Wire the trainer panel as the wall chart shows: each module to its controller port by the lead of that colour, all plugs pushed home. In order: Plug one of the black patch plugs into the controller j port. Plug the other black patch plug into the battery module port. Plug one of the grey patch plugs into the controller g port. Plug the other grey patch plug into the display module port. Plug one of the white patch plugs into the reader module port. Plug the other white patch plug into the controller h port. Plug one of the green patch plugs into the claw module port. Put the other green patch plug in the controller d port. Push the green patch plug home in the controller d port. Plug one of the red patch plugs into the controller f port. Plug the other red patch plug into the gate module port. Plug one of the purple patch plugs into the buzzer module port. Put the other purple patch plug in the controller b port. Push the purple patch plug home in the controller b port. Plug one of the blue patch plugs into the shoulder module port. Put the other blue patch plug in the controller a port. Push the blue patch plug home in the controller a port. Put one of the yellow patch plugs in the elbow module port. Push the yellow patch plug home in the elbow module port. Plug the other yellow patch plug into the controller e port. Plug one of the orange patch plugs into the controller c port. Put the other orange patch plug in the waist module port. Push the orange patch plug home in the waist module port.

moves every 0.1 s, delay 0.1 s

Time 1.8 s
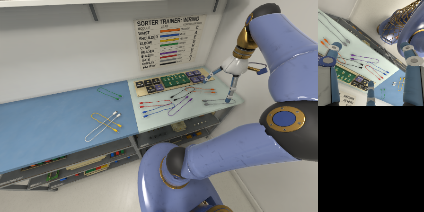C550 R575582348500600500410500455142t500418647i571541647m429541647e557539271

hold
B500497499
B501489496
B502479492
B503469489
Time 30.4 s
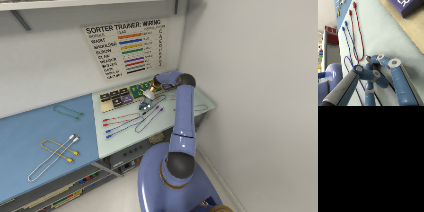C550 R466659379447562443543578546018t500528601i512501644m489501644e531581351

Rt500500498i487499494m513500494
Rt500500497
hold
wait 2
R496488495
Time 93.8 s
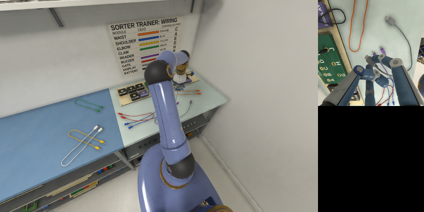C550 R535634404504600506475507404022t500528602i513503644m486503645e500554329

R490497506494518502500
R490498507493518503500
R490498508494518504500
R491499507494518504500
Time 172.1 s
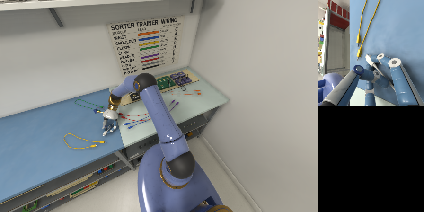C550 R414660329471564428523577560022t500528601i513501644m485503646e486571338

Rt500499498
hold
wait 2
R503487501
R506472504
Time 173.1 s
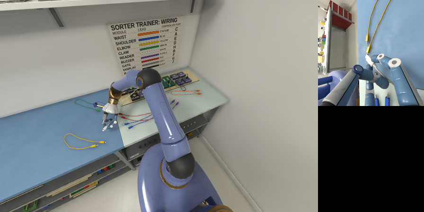C550 R419646333471564429523577560021t500527600i513501644m485503646e492563334

R538467522506496497500
R541472523508495496500
R544477523511494496500
R546480523513493496500
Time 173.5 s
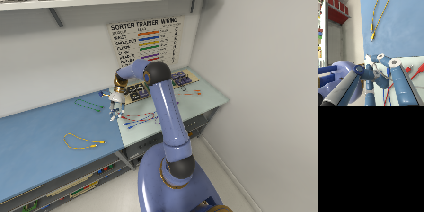C550 R434631342476571434523570567021t500527600i513501644m485503646e500554329

R548483521514492495500
R549485519514492495500
R549489519515492496500
R549491519515493496500
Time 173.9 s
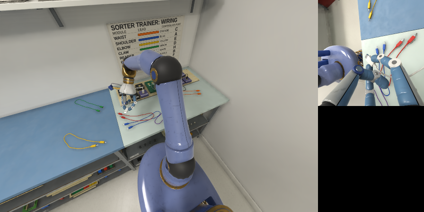C550 R454624351486584447519554582021t500527600i513501644m485503646e507546321

R550493520515493496500
R551494521515492497500
R552497521515492497500
R553499520515493497500
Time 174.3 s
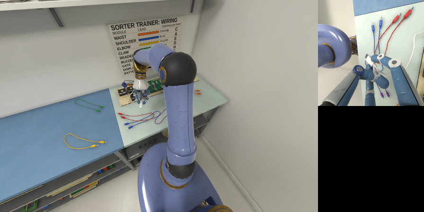C550 R475621360494594466512535593021t500527600i513501644m485503646e513539311

R552499520515493498500
R551499521516493499500
R550500521516493499500
R549500521516493499500
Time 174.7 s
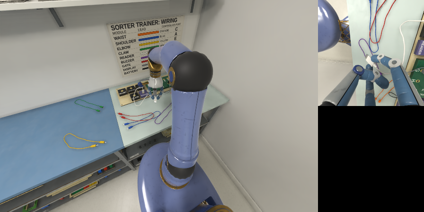C550 R497621369498599486503514599021t500527600i513501644m485503646e519535302

R550502521516492500500
R550503520515492500500
R550504520515493500500
R549504521516494501500
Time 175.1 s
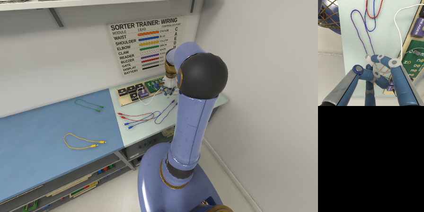C550 R517621379497600508492492599021t500527600i513501644m485503646e522533296

R549503524516493502500
R547502527516493502500
R543502533516493502500e519505512
R537503537516493503500
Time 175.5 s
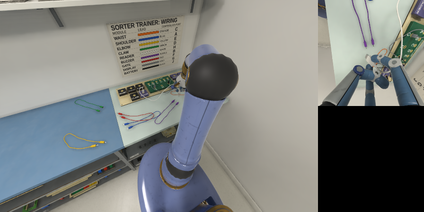C550 R537623389492595529484470594021t500527600i513501644m485503646e527534296

R523504544515493504500
R506504549515493504500
R486503548515493504500
R472501543515494504500
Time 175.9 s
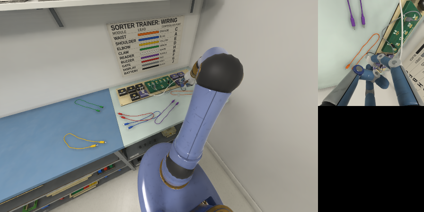C550 R547624407484587546476451584021t500527600i513501644m485503646e536538306

R462499538513495504500
R458499535510496504500
R454502531507497503500
R452504528505498502500
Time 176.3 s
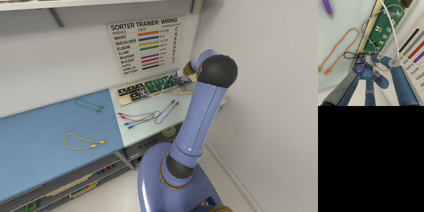C550 R533623424475577559473436573021t500527600i513501644m485503646e538542313

R453511526
R457519525
R464532521
R472542515
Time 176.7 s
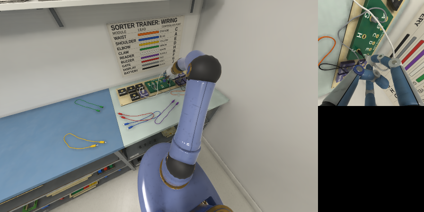C550 R514628435473575561473433570021t500527600i513501644m485503646e533547323

R484540509
R493532504
R498518501
hold
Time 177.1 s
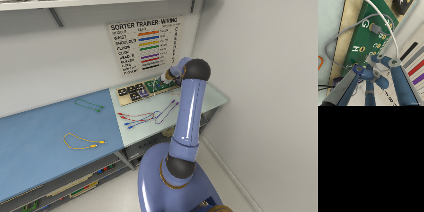C550 R507643439473574561473433569021t500527600i513501644m485503646e532554332

hold
hold
Rt500500499i488499497m510499499
Ri485497492m515496492
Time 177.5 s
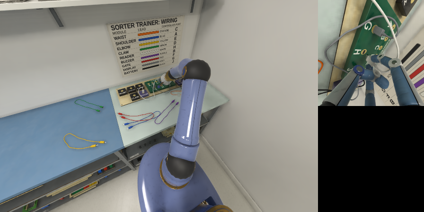C550 R507645439473574561473433569021t500527600i513501644m485503646e533555333

hold
Rt500500501i486498492m517495491
Ri486501493m516497492
Rt500501502m515497493
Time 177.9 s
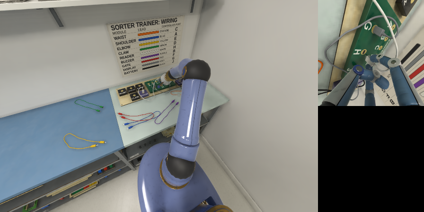C550 R507645439473574561473433569021t500528599i512499644m485503646e533555333

Rt500501502
hold
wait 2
R500503501500502501500
R500505503500503502500
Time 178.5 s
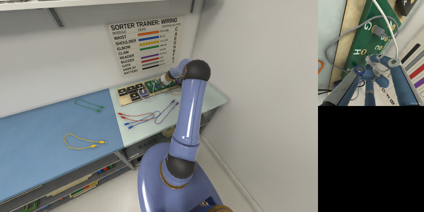C550 R507645439473574561473433569022t500529602i513499644m485503646e533555333

R501506504500504503500
R501506504500504503500
R500506502
R500505500500501501500
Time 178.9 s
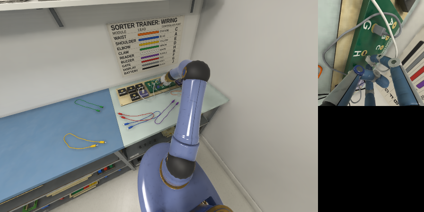C550 R507647441473573563480432571022t500529602i513499644m485503646e534557334

R500505499
R500505500
R500504500
R500504500
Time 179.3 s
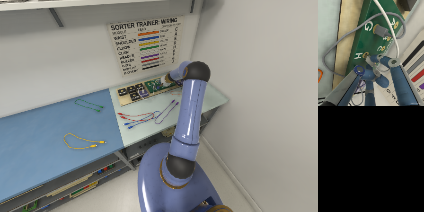C550 R507649441473573563481432571022t500528602i513500644m486503646e535558335

hold
hold
hold
hold
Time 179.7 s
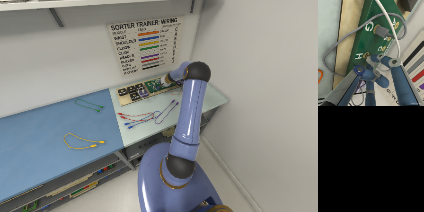C550 R507649441473573563481432571022t500529602i513501644m486504645e535558336

hold
R500500501
R499497501501500500500
R499498500504500501500
R499498498507500501500
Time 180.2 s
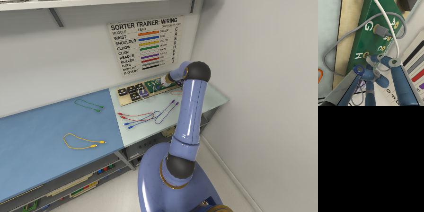C550 R507649441473573563481432570022t500528602i513500644m486503645e535558335

R500499497508500501500
R500498497508500501500
R500500498506500501500
R499502500
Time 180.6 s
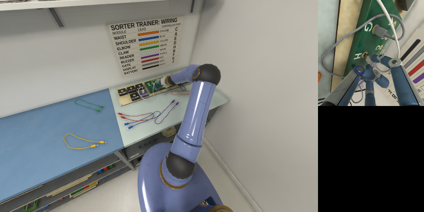C550 R507648440473565571482424563022t500529602i513500644m486503645e545560334

R499505501
R499504501
R500504500
R500504500
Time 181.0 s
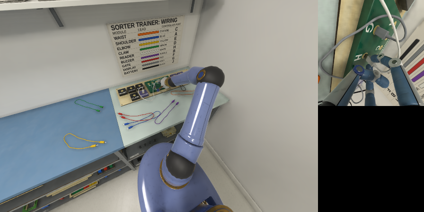C550 R506649440472563572482423561022t500529602i513500644m486503645e548562334

hold
hold
hold
Rt500499498i488500497m511499498
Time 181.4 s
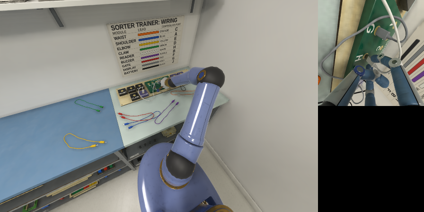C550 R506650440472563572482423561022t500529602i513501644m486503645e549562335

Ri484498492m515496492
hold
hold
Rt500500501i485498492
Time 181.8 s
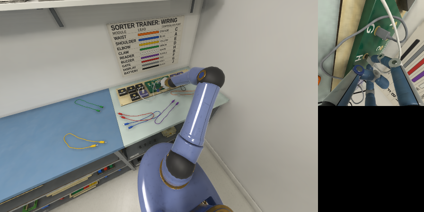C550 R506650440472563572482423561021t500528600i513501644m486504646e549562335

hold
Rt500501502
hold
hold
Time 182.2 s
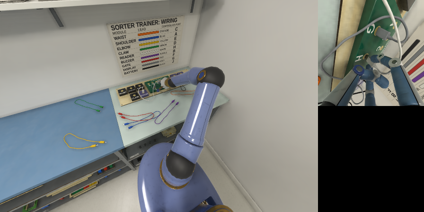C550 R506650440472563572482423561021t500528601i513500643m485503645e549562335

hold
R500498500
R499496500499500500500
R499497500496499499500
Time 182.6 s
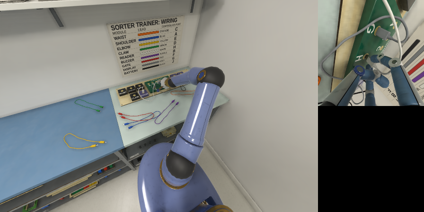C550 R506650440472563572482423561022t500529602i513500643m485503645e549562335

R500498501493499498500
R500497501492499497500
R500496501492498497500
R500497501492498497500
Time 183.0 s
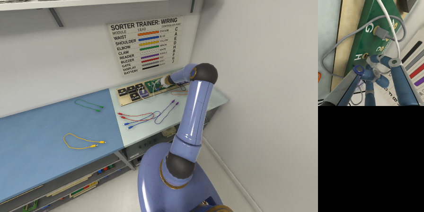C550 R506649440473569567480428567022t500529602i513500643m485503645e540558335

R500497501493499497500e469496502
R500499500495499498500
R500502500
R501505500
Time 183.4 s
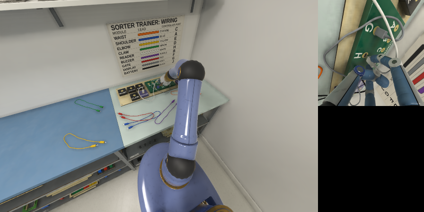C550 R506648440473576559475435572022t500529602i513500643m485503645e529557335

R500505500
R500504500
R500504500
hold
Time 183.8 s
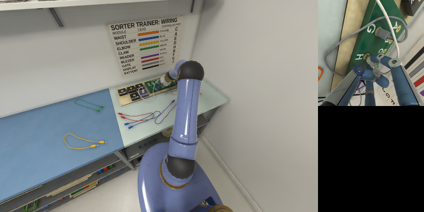C550 R506650440474577559475436573022t500529602i513500643m485503645e529557336

hold
hold
Ri487500496m511499498
Rt500499498i484499492m515497493
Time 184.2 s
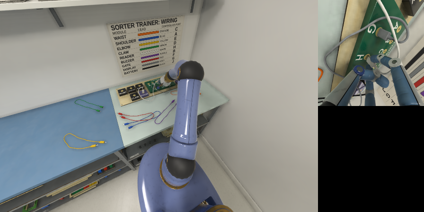C550 R506650440474577559475436573022t500529602i513500643m485503645e529558336

Rm516496492
Rt500499498i485498491
Ri485498492
hold
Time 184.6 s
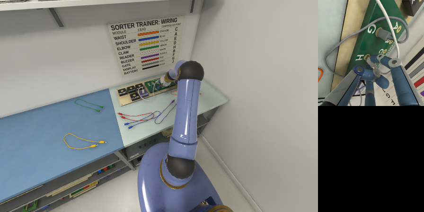C550 R506650440474577559475436573021t500528600i512500643m485503646e529558336

hold
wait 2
R500504500
R500506500
R500507500
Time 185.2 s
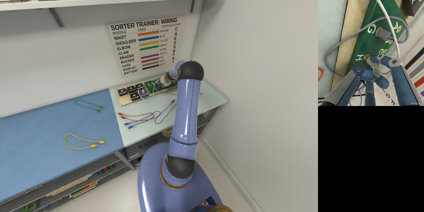C550 R506650441474576559475436573021t500527600i512500643m485503645e529558336

R500508500
R500509500
R500510500
R500510500
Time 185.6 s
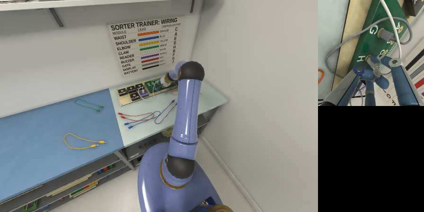C550 R506652441474576559475436572021t500528599i513500643m485504645e530558337

R501509500
R501509500
hold
hold
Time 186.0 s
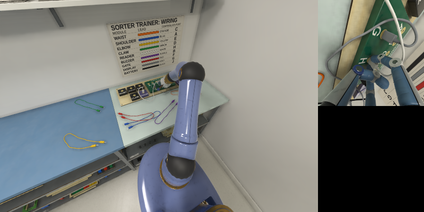C550 R507653440474576559475435572021t500528599i513501643m486505645e531559338

hold
R500501501
R500497501
R500497501
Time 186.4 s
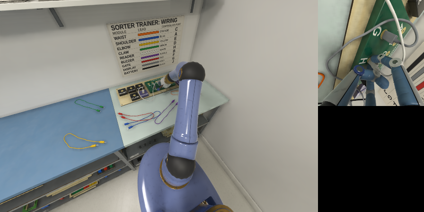C550 R506653440474576559475436572021t500527600i513501643m486505645e531559337

hold
hold
Ri502503499m497502500
Rt500500501i506504499m494504499
Rt500501502
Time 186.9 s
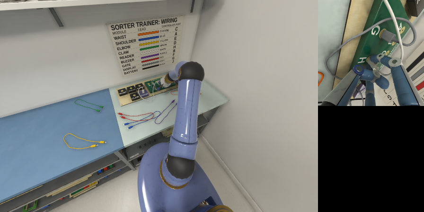C550 R506653440474577559475436573022t500528599i513499643m485503645e530559337

Ri506504499m494504499
Ri506506501m498502501
Rt500499498i501505503m502502502
Ri496503503
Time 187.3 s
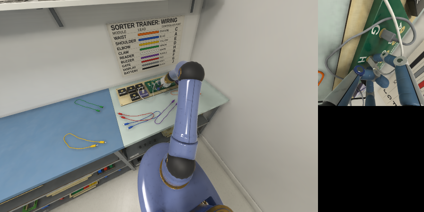C550 R507653440474577559475436573032t500528601i520504641m479508644e530559337

Ri494501502m504501501
Ri496501502m502500501
Ri499502502
Rt500500501
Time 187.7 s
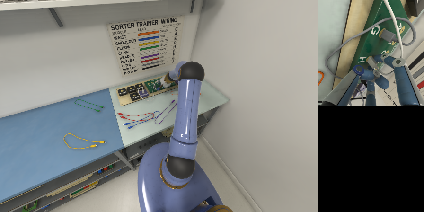C550 R507653440474577559475436573028t500527599i517508645m483509646e530559337

Rt500501501
R500498499t500501502
R502490492t500501502
R502480484
R498471475t500500501
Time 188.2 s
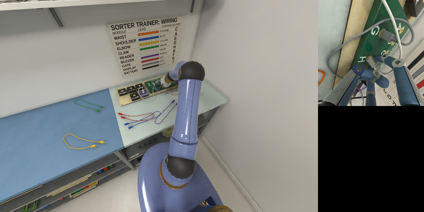C550 R507651439474577558475436573029t500528601i517510646m483509647e530557335

R490467471
R479470468499498499500
R470476469498495499500
R462482472497493498500
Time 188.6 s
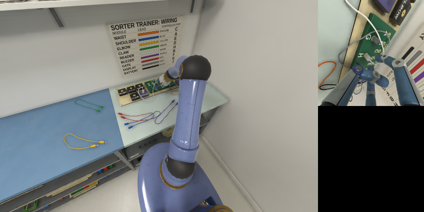C550 R503639428473577559474436572029t500528602i517510646m483509647e527546323

R458487475497491498500
R456491478497490498500
R455493478497489498500
R455494477497489498500
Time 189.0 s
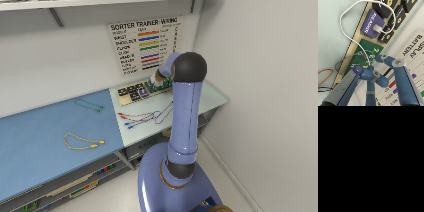C550 R486633416469579552464439571029t500528602i517510646m483509647e520541315

R455494474497489498500
R455495475497489498500
R454497477497489498500
R452499479497489497500
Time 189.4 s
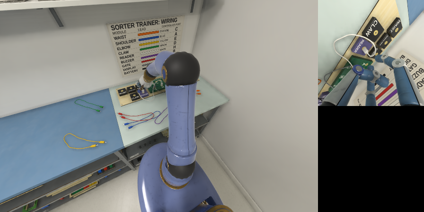C550 R467630406464582544451443566029t500528602i517510646m483509647e513539312

R452499479497489497500
R452500479497489497500
R453500479498489498500
R453500478498489498500
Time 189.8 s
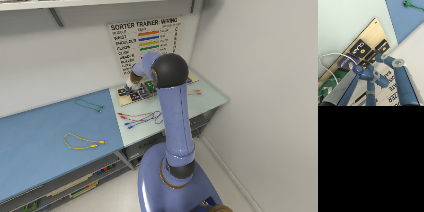C550 R446630396462586535439448560029t500528602i517510646m483509647e506540311

R454501478498489497500
R454501480498489497500
R454502481499489497500
R453504480499489498500
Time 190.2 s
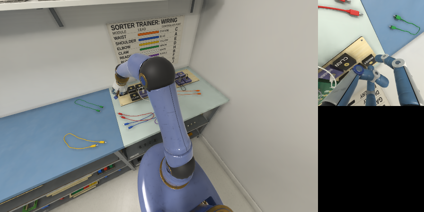C550 R427631387461588526428453550029t500528602i517510646m483509647e498543313

R451508480499490498500
R452512481499490497500
R454516482499490497500
R459520482499492498500
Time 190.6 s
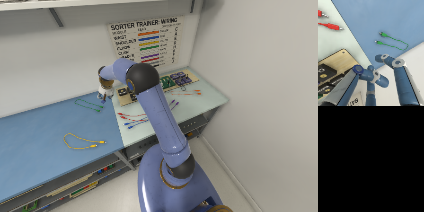C550 R406634378461590518419457539029t500528602i517510646m483509647e487549315

R465524484500495499500
R475526488500497500500
R486524493
R495514497
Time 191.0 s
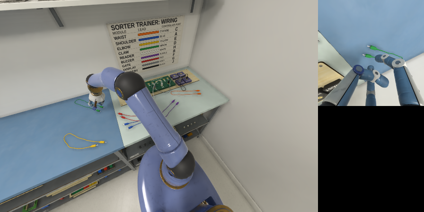C550 R392644371463592514414460532029t500528602i517510646m483509647e477558318

hold
hold
hold
hold
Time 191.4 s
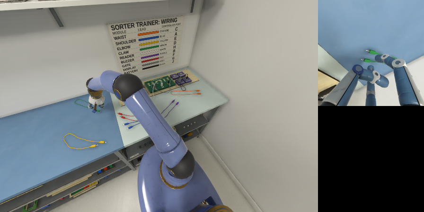C550 R390647371462591514414459532029t500528602i517510646m483509647e475559318

hold
R496509501500499500500
R491519502
R488524504500499500500
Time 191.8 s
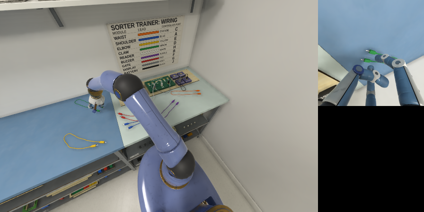C550 R390649371462591514414459532029t500528602i517510646m483509647e474560319

R489522504500499500500
R492518502
R496514500
R499509500
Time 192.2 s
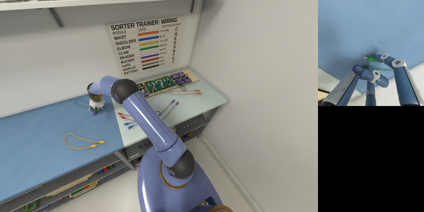C550 R385658372462592513414460531029t500528602i517510646m483509647e470567322

R501506500
Rm501501500
Ri499499500
hold
